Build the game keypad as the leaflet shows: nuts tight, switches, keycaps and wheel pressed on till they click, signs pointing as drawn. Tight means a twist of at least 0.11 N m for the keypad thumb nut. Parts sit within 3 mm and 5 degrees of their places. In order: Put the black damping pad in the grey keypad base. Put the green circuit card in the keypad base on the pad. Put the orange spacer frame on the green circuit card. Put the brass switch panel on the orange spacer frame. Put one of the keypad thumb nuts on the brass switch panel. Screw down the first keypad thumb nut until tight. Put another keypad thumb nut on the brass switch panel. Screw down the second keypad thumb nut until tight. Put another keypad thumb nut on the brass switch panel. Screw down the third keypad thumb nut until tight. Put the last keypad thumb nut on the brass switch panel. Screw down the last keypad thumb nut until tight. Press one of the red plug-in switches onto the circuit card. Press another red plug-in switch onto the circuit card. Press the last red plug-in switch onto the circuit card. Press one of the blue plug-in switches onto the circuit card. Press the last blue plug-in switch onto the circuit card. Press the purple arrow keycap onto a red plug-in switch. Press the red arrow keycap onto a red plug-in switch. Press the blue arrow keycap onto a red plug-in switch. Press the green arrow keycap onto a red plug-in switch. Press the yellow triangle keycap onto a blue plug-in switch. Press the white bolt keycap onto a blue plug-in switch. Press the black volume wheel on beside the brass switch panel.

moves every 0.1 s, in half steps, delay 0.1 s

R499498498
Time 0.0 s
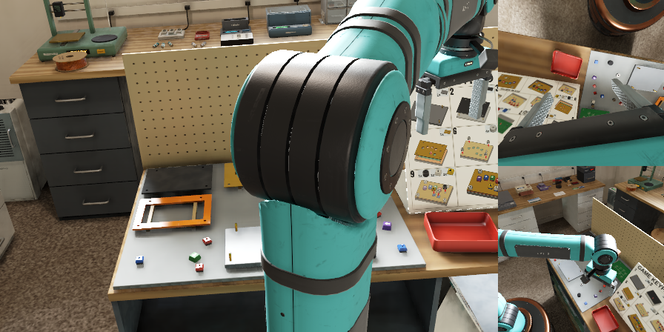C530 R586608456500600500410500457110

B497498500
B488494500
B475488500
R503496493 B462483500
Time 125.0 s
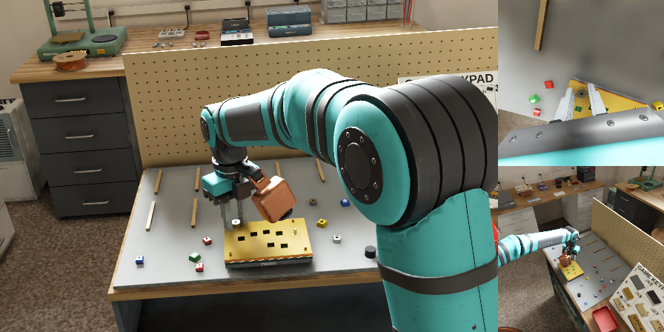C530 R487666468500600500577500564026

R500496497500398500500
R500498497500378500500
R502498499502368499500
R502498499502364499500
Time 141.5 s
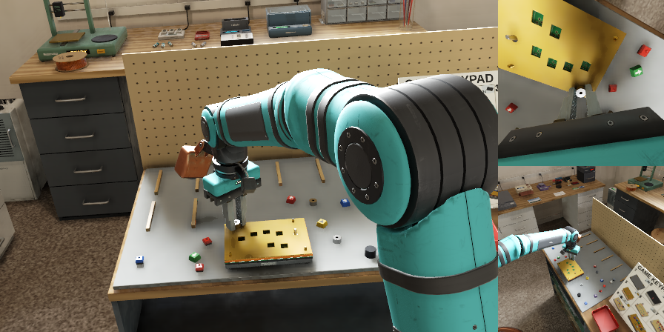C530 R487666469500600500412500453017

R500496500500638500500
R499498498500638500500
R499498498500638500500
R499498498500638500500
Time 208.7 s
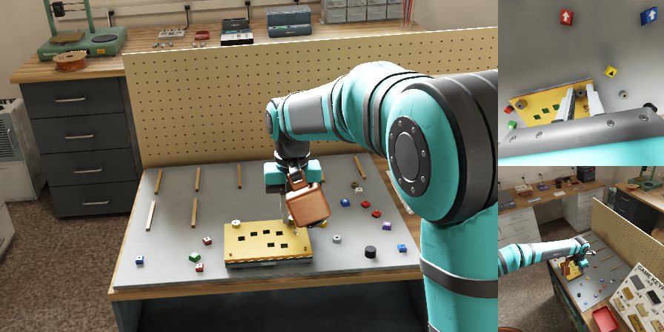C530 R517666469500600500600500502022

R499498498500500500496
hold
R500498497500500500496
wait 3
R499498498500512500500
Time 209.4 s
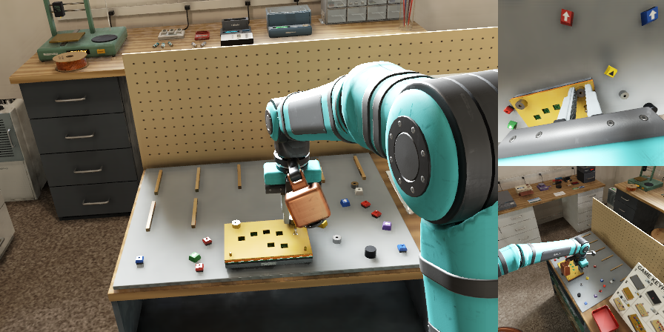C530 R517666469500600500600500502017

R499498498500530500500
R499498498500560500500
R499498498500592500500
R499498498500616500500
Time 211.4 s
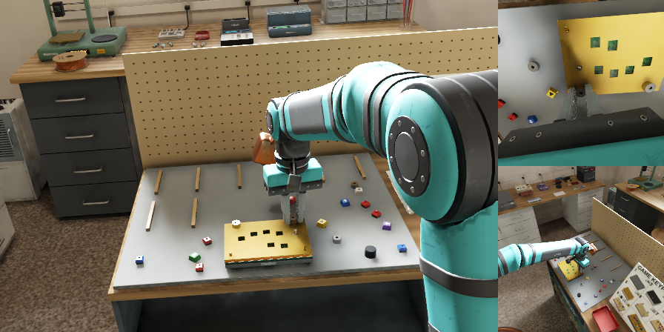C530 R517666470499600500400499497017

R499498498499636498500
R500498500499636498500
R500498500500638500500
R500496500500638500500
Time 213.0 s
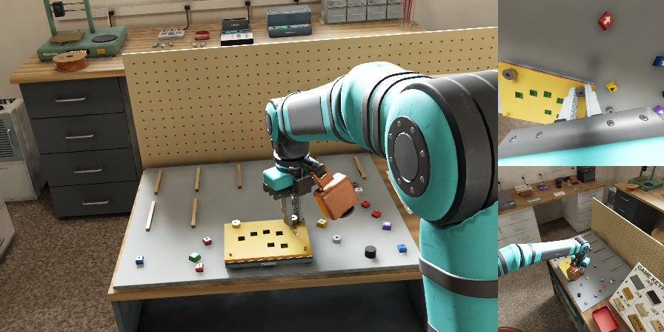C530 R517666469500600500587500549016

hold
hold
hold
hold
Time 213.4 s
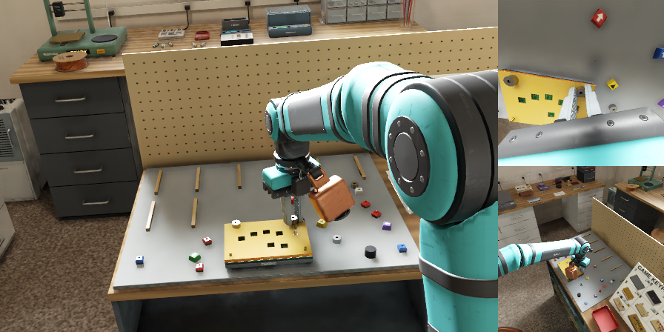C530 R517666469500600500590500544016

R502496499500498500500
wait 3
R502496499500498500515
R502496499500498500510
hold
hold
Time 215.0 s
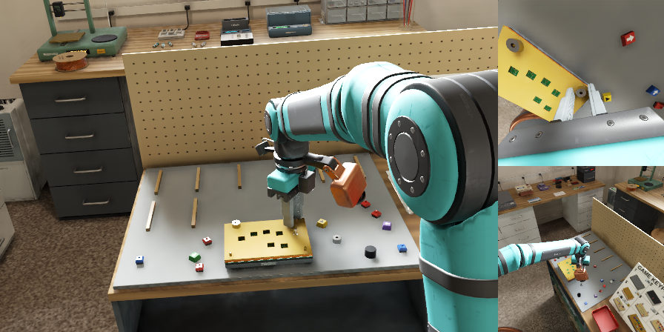C530 R517666470500600500550500586026

R499496498501364502500
R499496498503364500500
R499496498503364500500
R499496498503362500500
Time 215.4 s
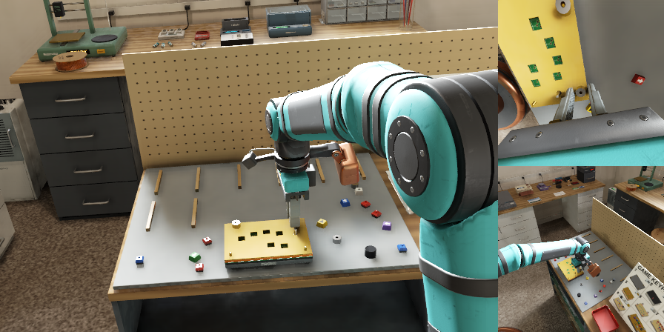C530 R517666470499600500480500598026

R499496498500362500500
R499496498500362500500
R499498498500364500500
R502498499501364502500
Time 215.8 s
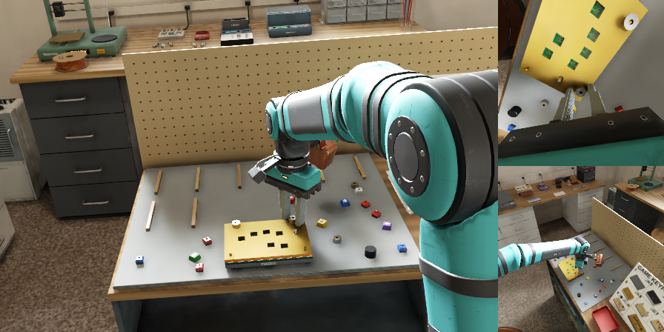C530 R517666470500600499415500552026

R502498499501364502500
R502496499501362502500
R499496498503362500500
R499496498503362500500
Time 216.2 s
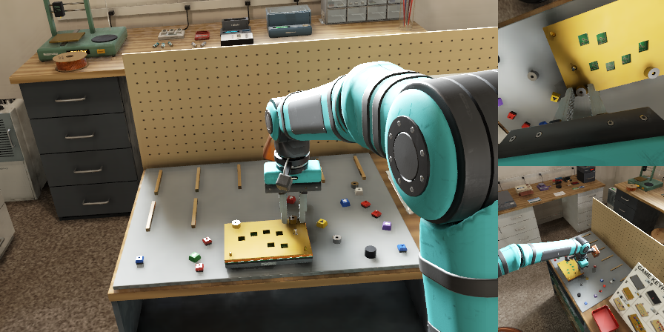C530 R517666471500600500402500482026

R498498497500364500500
R499498498500364500500
R499498498500364500500
R502498499500364500500
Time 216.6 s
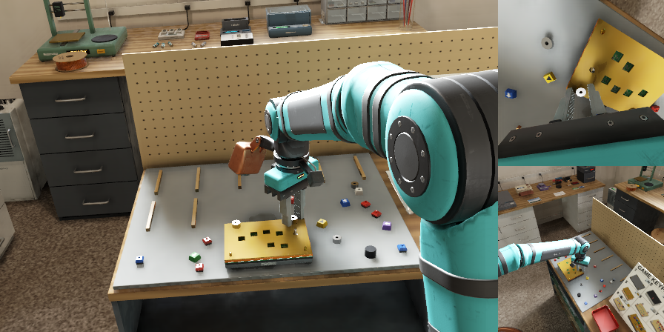C530 R516666470500600500439500421026

R500498497500362500500
R500498497500362500500
R500498497500362500500
R499496498500364500500
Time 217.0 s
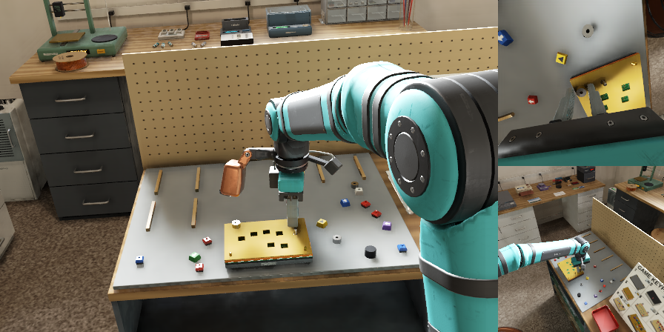C530 R516666470500600500507500400026

R499496498500364500500
R500496500500364500500
R502498499500362500500
R502498499500362500500
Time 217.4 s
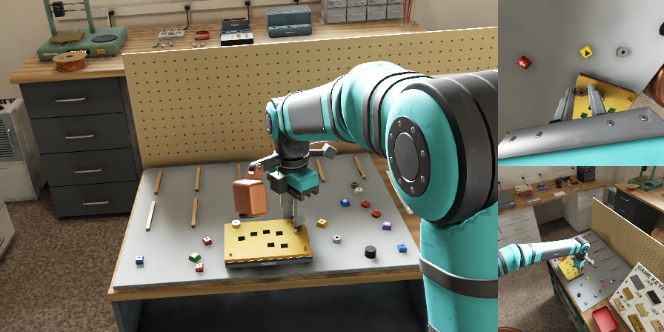C530 R516666470500600500565500424026

R500498497500374500496
R500498497502394499500
R500498497502424499500
R499498498502456499506
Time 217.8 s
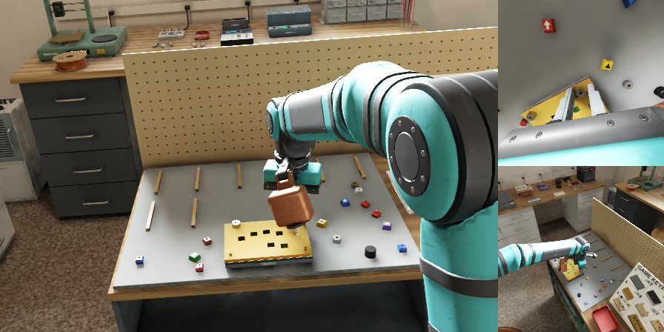C530 R517666470499600500599501488026

hold
R499496498500492500500
hold
hold
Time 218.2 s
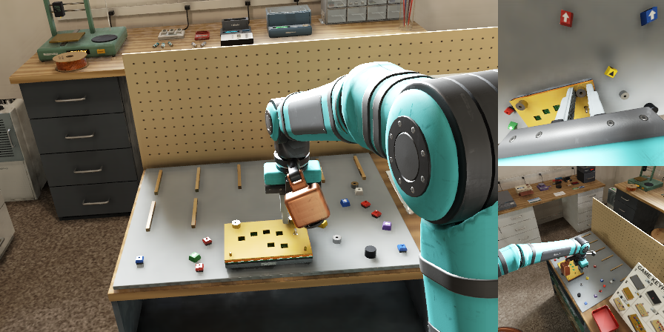C530 R517666470499600500600501502022

hold
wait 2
R502498499500500500496
hold
R502498499500500500496
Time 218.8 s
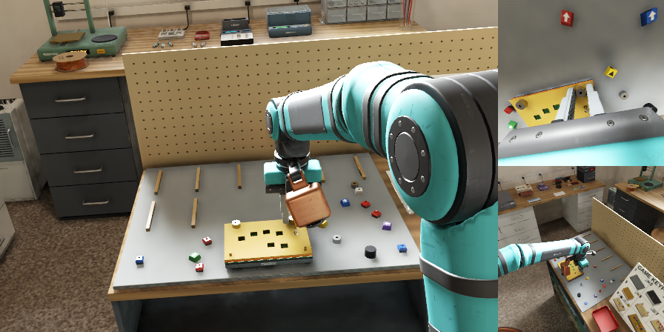C530 R517666470499600500600501503018

hold
R500498497500500500496
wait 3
R502498499500512500500
R500498500500530500500
R499498498499560498500
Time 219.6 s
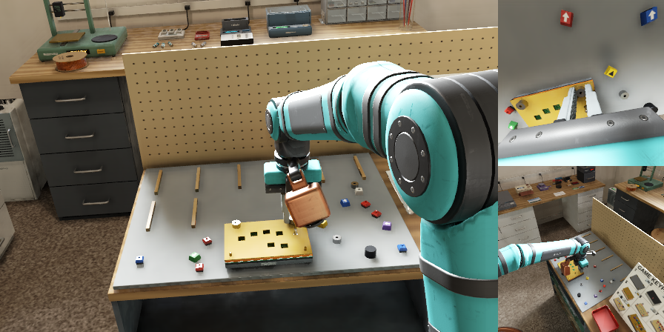C530 R517666470499600500600501498017

R499498498499592498500
R499498498500616500500
R499498498500630500500
R499498498501634502500
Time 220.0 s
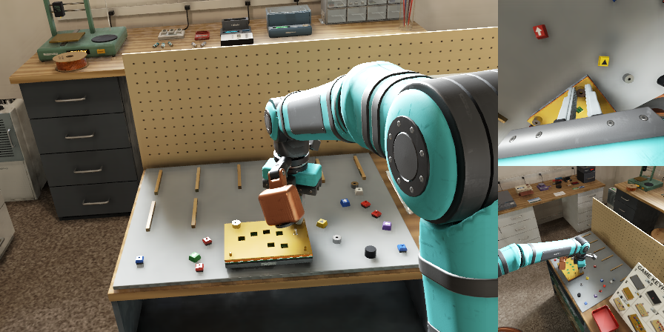C530 R517666470500600500585500447017

R498498497501636502500
R498498497501636502500
R499498498500638500500
R499496498500638500500
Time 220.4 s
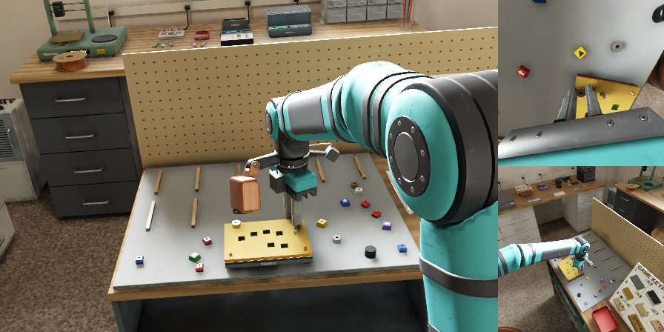C530 R517666470500600500528500404017

R499496498500638500500
R499496498501636502500
R499498498501636502500
R499498498503636500500
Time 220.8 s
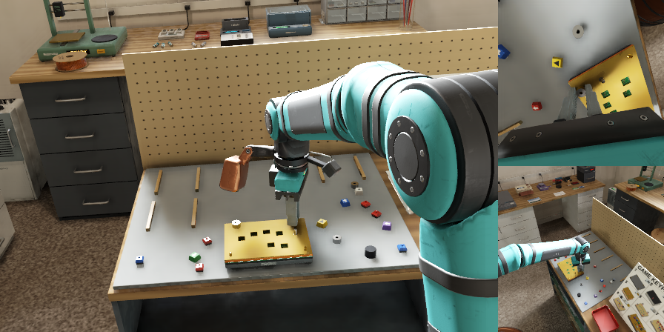C530 R517666470500600499465499406017

R499498498502638499500
R499498498502638499500
R499498498500638500500
R499498498500636500500
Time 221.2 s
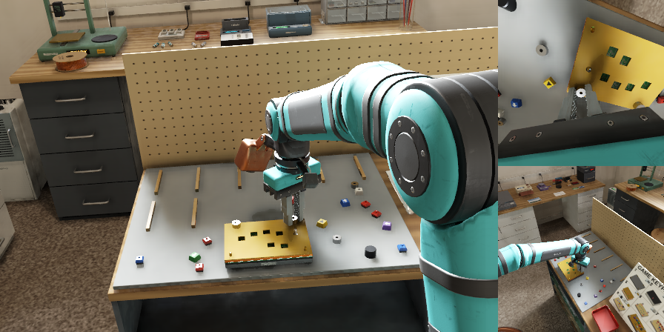C530 R517666470500600500408499462017

R499498498500636500500
R499498498500636500500
R499498498500638500500
R499500498500638500500
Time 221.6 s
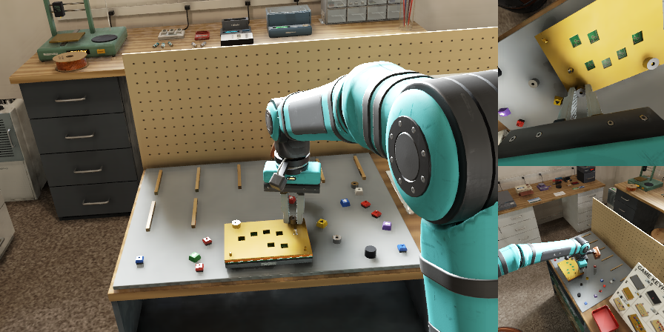C530 R517666470499600500403499524017

R500500500500638500500
R500500500499636498500
R500500500499636498500
R500500500499636498500
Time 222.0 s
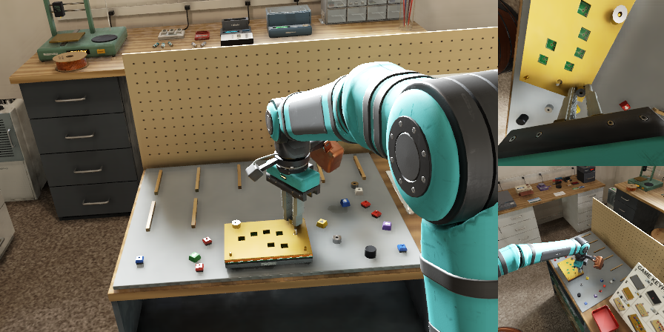C530 R517666470499600500452500587017

R500500500500638500500
R500500500500638500500
R499498498500638500500
R500498497500636500500
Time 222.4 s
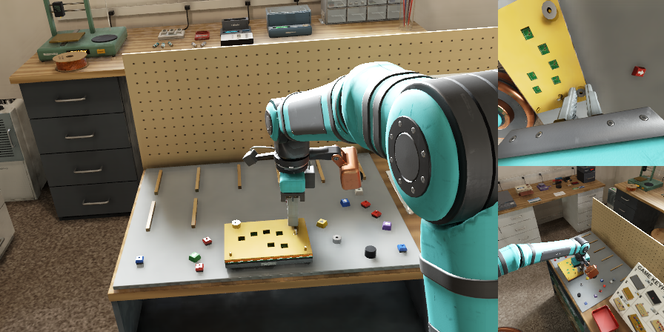C530 R517666470499600501523500597017

R500498497498636501500
R500498497498626501500
R500498497498608501500
R500498497497578500500
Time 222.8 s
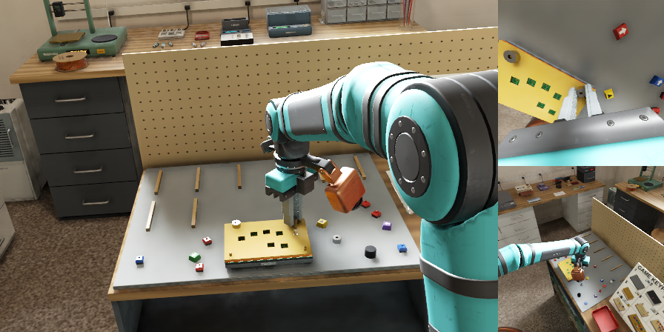C530 R517666470499600501579500561017

hold
hold
R500498497500506500500
hold
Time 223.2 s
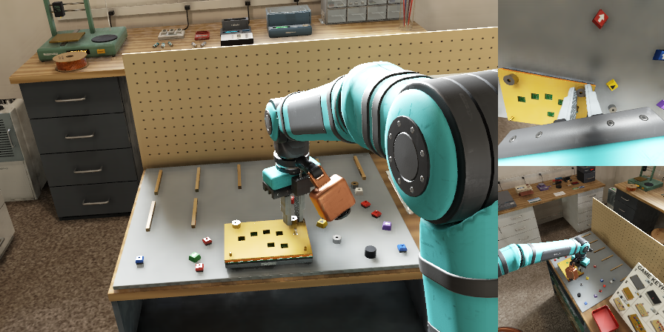C530 R517666470500600500589500545017

hold
hold
R500498497500500500514
R500498497500500500509
hold
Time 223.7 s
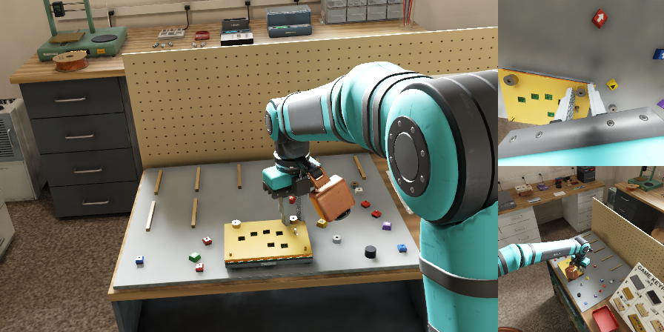C530 R517666469500600500590500545026

hold
R499496498500490500500
R499496498500470500500
R499496498500440500500
R500498500500408500500
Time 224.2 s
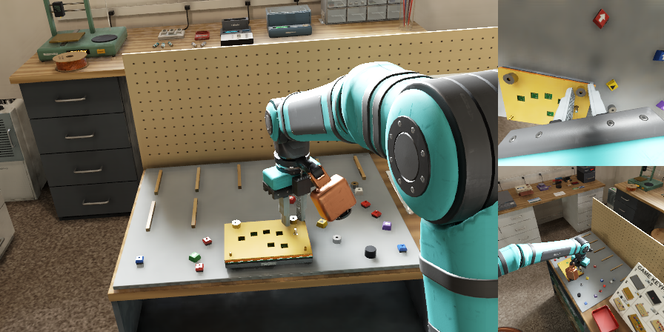C530 R517666469500600500588500548026

R500498500502384499500
R500498500502370499500
R500496500503366500500
R499496498501364502500
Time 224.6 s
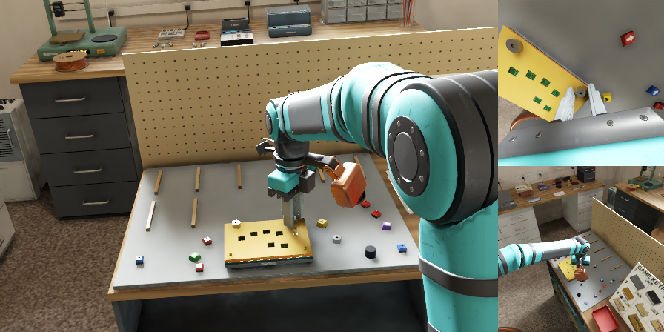C530 R517666470500600500551500586026

R499496498500364500500
R500498497502362499500
R500498497502362499500
R498498497503362500500
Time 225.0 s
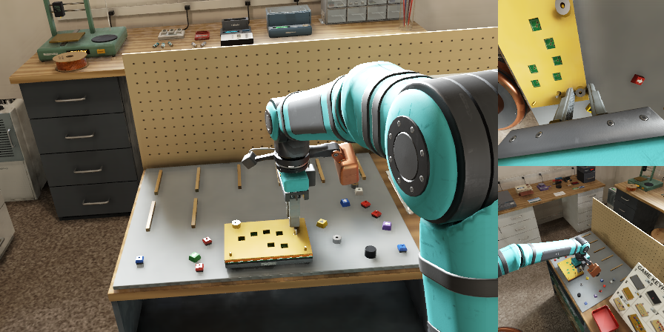C530 R517666470500600500471500596026

R498496497501364502500
R499496498501364502500
R500496497500364500500
R502498499502364499500
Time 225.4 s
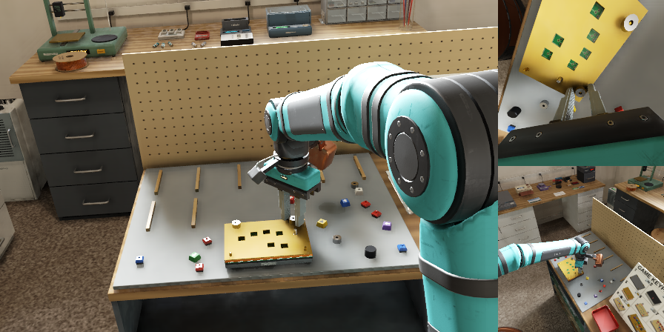C530 R517666470499600500415500552026

R500498497502362499500
R500498497501362502500
R500498497501362502500
R500498497501364502500
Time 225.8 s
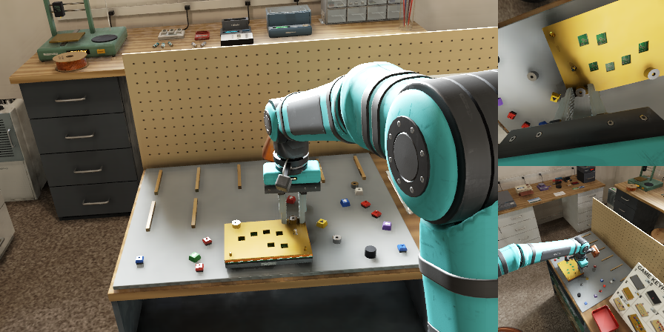C530 R517666470500600500400500491026

R500498500500364500500
R500498500500364500500
R499498498500362500500
R500498497500362500500
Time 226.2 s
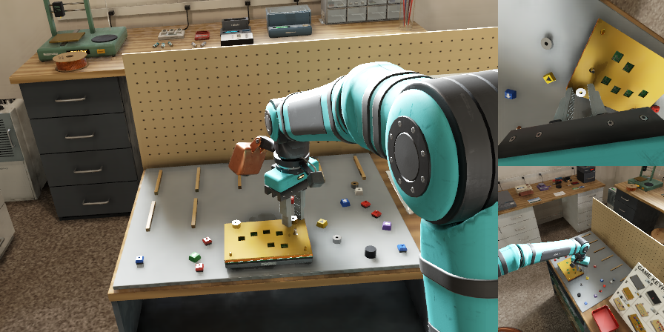C530 R517666470500600500439500421026

R499496496500362500500
R500496497500364500500
R499498498500364500500
R502498499500364500500
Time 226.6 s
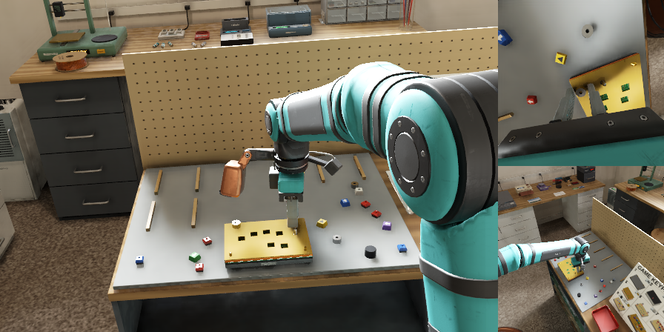C530 R516666470500600500507500400026

R502498499500364500500
R502498499500364500500
R502498499500362500500
R499498498500362500500
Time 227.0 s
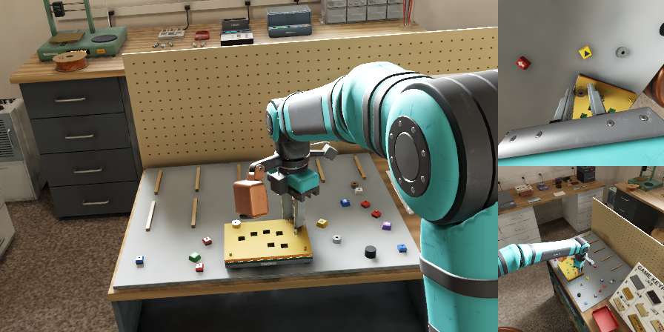C530 R517666470499600500572501430026

R499498498500374500496
R499496498502394499500
R500496497502424499500
R500496497502454499500
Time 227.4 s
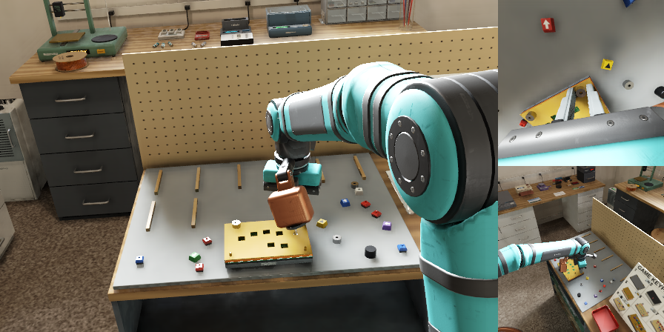C530 R517666470499600500599501488022

hold
hold
R500498500
hold
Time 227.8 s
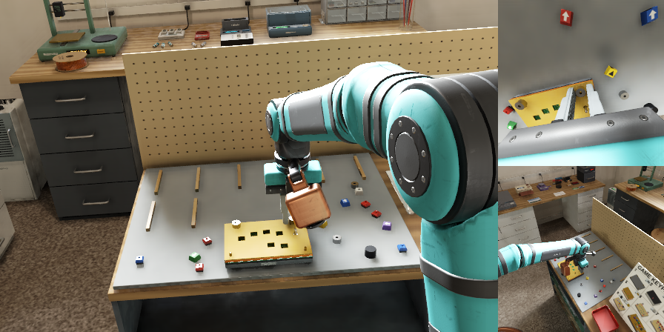C530 R517666469499600500600501503022

hold
hold
hold
R500498497500500500496
hold
